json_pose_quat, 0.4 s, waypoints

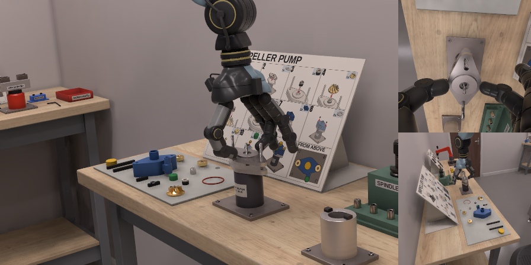R 684 -453 967, 2 -8 -100, 96 27 0, 48, tips 0 -37 160, 30 94 176, 0 34 162, -30 94 176. Base. Camera 226 -1652 1334, 28 93 -24, 95 -31 -8
{"arm": {"position": [0.684, -0.453, 0.967], "rotation": [0.032, 0.602, 0.798, -0.024], "gripper": 0.048, "thumb": [0.000, -0.037, 0.160], "index": [0.030, 0.094, 0.176], "middle": [0.000, 0.034, 0.162], "ring": [-0.030, 0.094, 0.176]}, "base": [0.000, 0.000, 0.000]}

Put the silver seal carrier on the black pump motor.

{"arm": {"position": [0.685, -0.452, 0.959], "rotation": [0.034, 0.602, 0.797, -0.025], "gripper": 0.032, "thumb": [0.000, -0.030, 0.157], "index": [0.030, 0.095, 0.176], "middle": [0.000, 0.023, 0.157], "ring": [-0.030, 0.095, 0.176]}}
